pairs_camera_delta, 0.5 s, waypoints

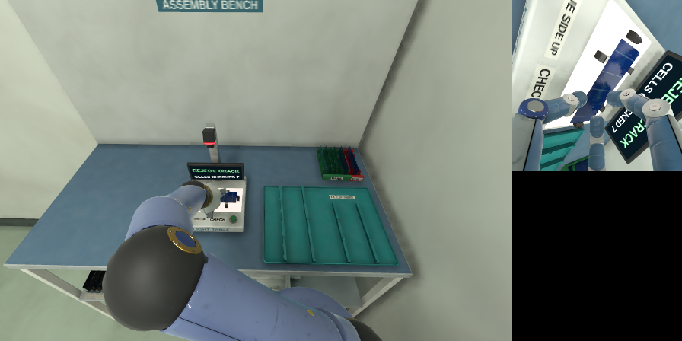R -148 100 803, 1 16 99, 1 -99 16, 28, tips 0 -22 146, 19 11 146, -19 11 146. Base. Head 0 46. Camera 738, 0 -70 -72

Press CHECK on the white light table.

position x=-22 y=-3 z=+20 rotation rx=-0.4 ry=+20.4 rz=-3.1 grip=+11 thumb thumb_x=+0 thumb_y=-6 thumb_z=+0 index index_x=+5 index_y=+3 index_z=+0 middle middle_x=-5 middle_y=+2 middle_z=+0 | base forward=+0 left=+0 turn_left=+0.0
